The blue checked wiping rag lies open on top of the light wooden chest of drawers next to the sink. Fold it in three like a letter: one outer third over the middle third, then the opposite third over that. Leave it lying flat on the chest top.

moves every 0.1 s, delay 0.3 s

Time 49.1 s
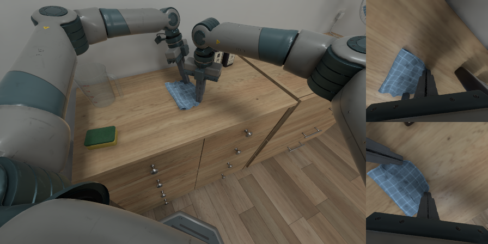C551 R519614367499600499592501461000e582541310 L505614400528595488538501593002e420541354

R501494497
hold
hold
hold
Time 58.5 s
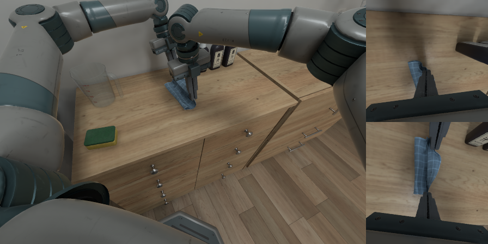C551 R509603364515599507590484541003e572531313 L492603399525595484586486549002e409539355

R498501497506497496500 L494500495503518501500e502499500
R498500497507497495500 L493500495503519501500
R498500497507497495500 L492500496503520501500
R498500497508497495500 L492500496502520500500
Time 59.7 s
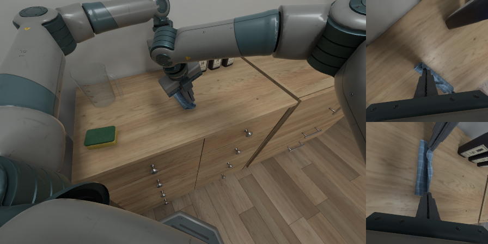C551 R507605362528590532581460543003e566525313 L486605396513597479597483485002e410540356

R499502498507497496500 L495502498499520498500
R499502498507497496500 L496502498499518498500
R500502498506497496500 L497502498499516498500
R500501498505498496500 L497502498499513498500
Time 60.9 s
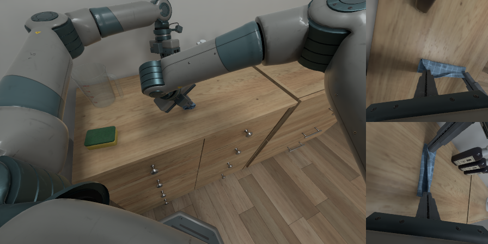C551 R508608357534578552571442540003e562524309 L486608391507596472576477440002e416544353

hold
R503498499500500500514
R504497500500500500512
R503496499
R501496498
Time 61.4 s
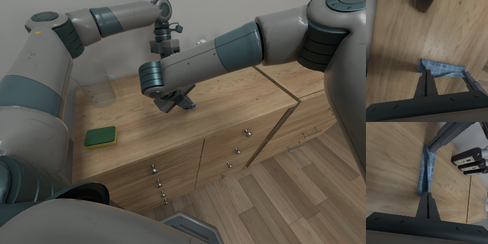C551 R508608357535578552571442540017e562523309 L486608391507596472576477439002e416544353

R499495496
R498493495
R497492494
R496490493
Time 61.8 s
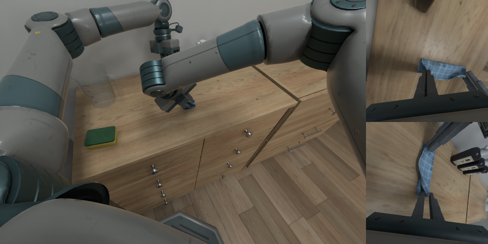C551 R508607357535578552571442540015e563523308 L485608391506596472576477439002e416544353

R496489492
R496488492
R496488491499501502500
R497489491497501503500
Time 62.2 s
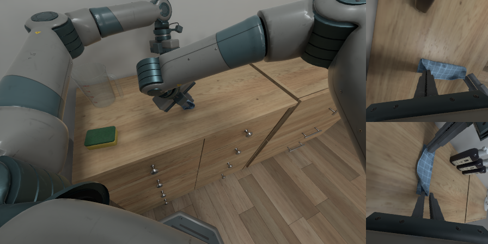C551 R507604355535578552571442540015e562521308 L486608391506596472576477439002e416544353

R498489491495501506500
R499490492492501509500
R500491492489501512500
R501491492487501515500
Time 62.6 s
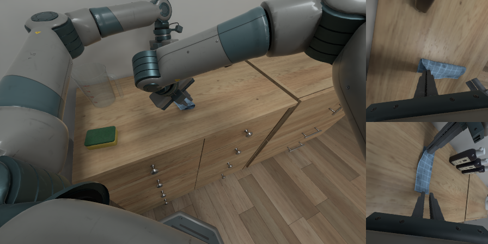C551 R506600352532581549573446541015e564519307 L486608391506596472576477439002e416544353

R502492492487501516500
R502492492486502516500
R502493492486502516500
R502494493486502516500
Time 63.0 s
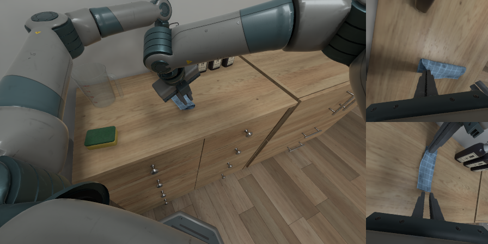C551 R506597350519591537581465546015e575520307 L486608391506596472576477439002e416544353

R503495493487501515500
R503495494489501513500
R503496495492501509500
R502496496495501506500
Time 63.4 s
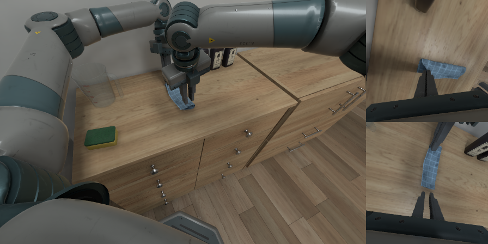C551 R506596348502598520587488548015e585526306 L485608391506596472576477439002e415544353

R501497497497500503500
hold
hold
hold
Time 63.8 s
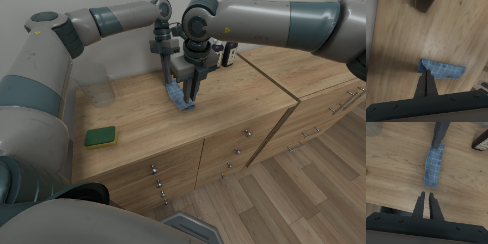C551 R507595347493599513588500548015e590529305 L485608391506596472576477439002e415544353

L500499499500500500514
hold
hold
hold
L500498499501500500500
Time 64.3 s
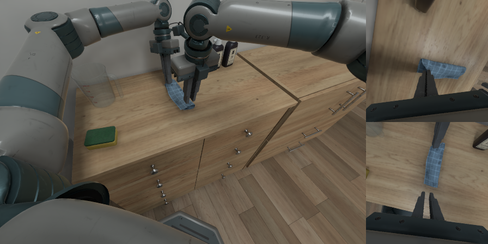C551 R507595347493599512588501548015e590529305 L485608391506596472576477439016e415544353

L499497499
L499495500502499501500
L499493501
L500492501502498501500
L500491501502498501500
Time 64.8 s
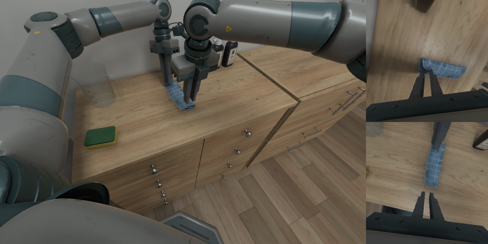C551 R507595347493599512588500548015e590529305 L485608391506596473576478439016e415543352

L499490501503497501500
L499488502504497501500
L499486502505496502500
L498483502506494503500
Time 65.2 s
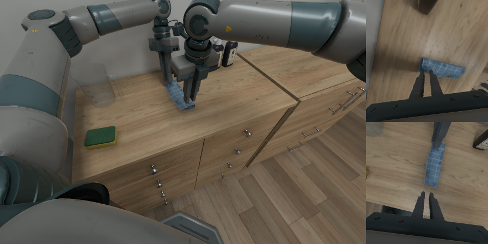C551 R507595347493599512588500548015e590529305 L485606392506597475578480440016e414542352

L497481501508493503500
L495481500509492503500
L493482500509492503500e490486494
L492483499509492503500
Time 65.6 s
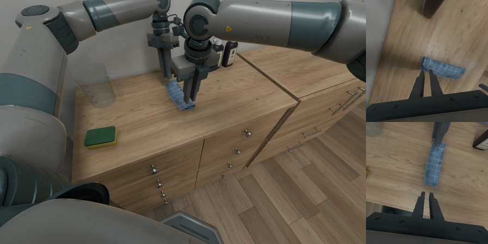C551 R507595347493599512588500548015e590529305 L484601393505598481582485444016e413539351

L492484498508493503500
L492486497507494503500
L492488497505495503500
L493491497504496502500
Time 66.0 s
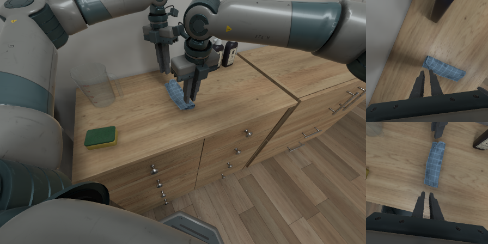C551 R507595347493599512588500548015e590529305 L481595394502600493587494451016e408534349

L495493497503497502500
hold
hold
hold
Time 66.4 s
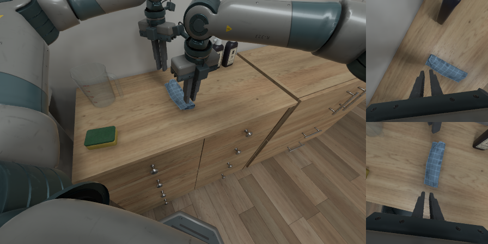C551 R507594347493599512588500548015e590529305 L478591393500600499590500456016e406532347

L502501498500500500524
L504505498
L506512497
L508517496
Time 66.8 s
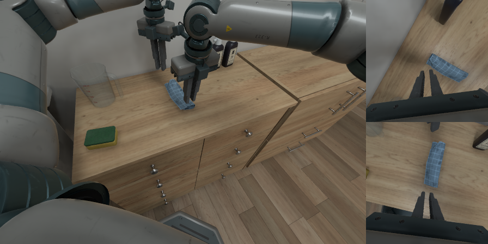C551 R507594347493599512588500548015e590529305 L478591393499600500590501457017e405532347

L509521495
L509522495
L507522496
L505520497
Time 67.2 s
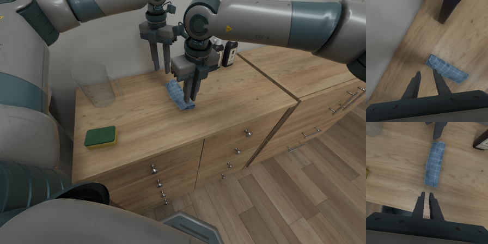C551 R507594347493599512588500548015e590529305 L480595392499600500590501457040e406533348

L503516498e503506502
L502511499
hold
hold
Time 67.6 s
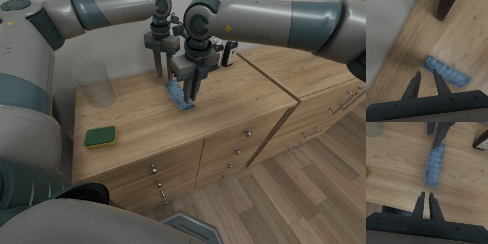C551 R507594347493599512588500548015e590529305 L482603391499600500590501457040e407537349

hold
L500503499
L501507500
L501510501
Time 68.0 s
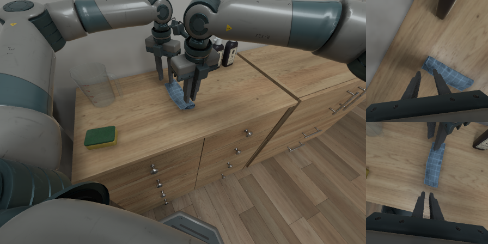C551 R504594351493599512588500548015e588529309 L480605396499600500590501457040e405537353

L501510501
L500509500
L499506500
L497503501
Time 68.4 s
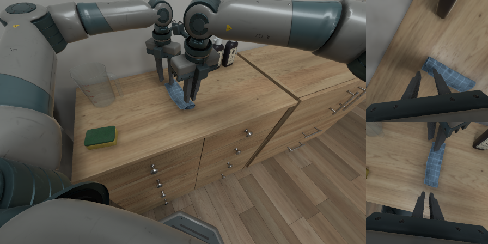C551 R505594351493599512588500548015e588529309 L480608396499600500590501457040e405539354

L495501502
L493499502
L493499502
L493499502
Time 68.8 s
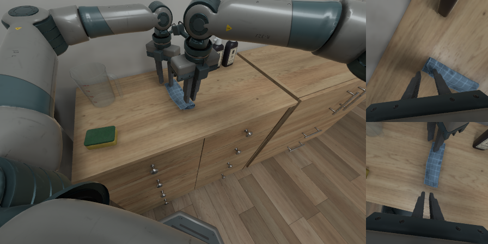C551 R504594351493599512588500548015e588529309 L479610397499600500590501457040e405540354

L493499502
L494499502
L495499502
L497499501
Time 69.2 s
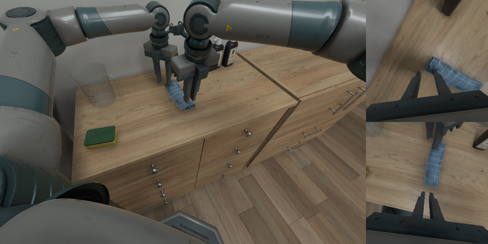C551 R505594351493599512588500548015e588529309 L477610398499600500590501457040e403540353

hold
hold
L500498499
hold
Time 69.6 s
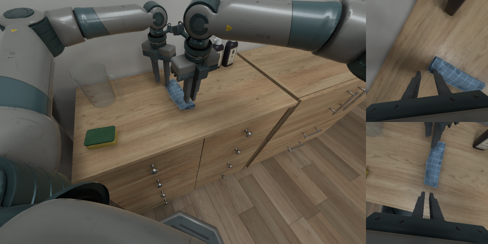C551 R505594351493599512588500548015e588529309 L475611399499600500590501457040e402541353

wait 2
L500497498
L500496498
L500493498500497500500
L501489499500494500500
L502486499500488500500
L503484498500483500500e503491500
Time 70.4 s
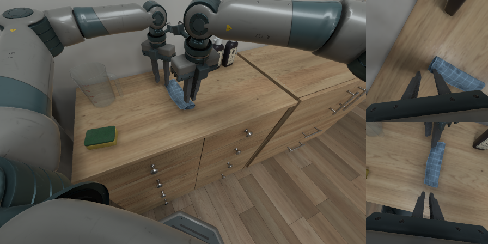C551 R505594351493599512588500548015e588529309 L475610399499600500590501457040e402540353

L504484498500480500500
L506485498500479500500
L508486498500479500500
L510487497500479500500
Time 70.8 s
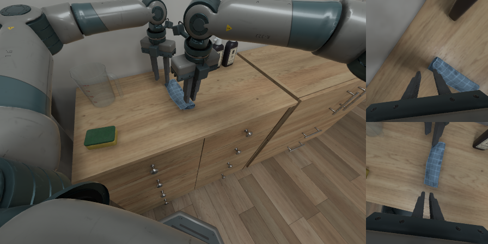C551 R505594351493599512588500548015e588529309 L475606399499600500596501471040e403537352

L511488497500479500500
L512489497500479500500
L514490497500479501500
L514491497500479501500e515491504
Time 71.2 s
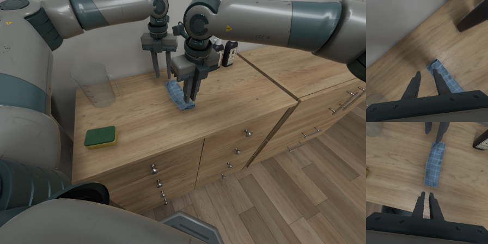C551 R507594347493599512588500548015e590529305 L480601394499600499600501497040e407536349

L514493497500479500500
L513494498501479500500
L509496498501479500500
L507497499500481500500
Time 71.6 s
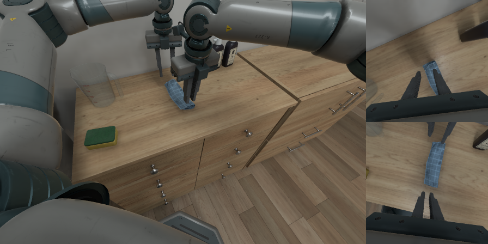C551 R507594347493599512588500548015e590529305 L484598393499600499598501522040e411533350

L504498499500487500500
L502499499500493500500
hold
hold
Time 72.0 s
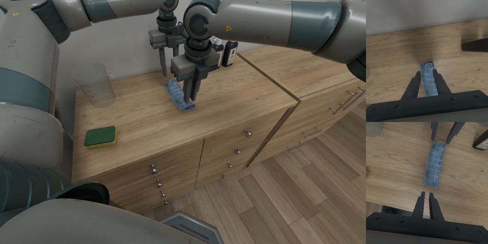C551 R507594347493599512588500548015e590529305 L487597393499600499589501545040e413532350

hold
R501500505500500500494 L502499499500500500493
R500502512 L504500499
R499504519 L506502500500500500493
